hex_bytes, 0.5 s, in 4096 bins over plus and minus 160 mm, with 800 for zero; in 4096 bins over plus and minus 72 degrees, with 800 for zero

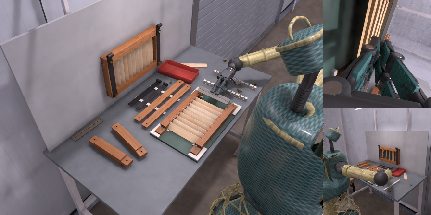R 305 1042 1222, -58 32 -75, -20 -95 -25, 5. Base. Camera 1127, 0 69 72, 100 0 0

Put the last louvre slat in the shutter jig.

8088BB6AA9B68047F8FFF800800800
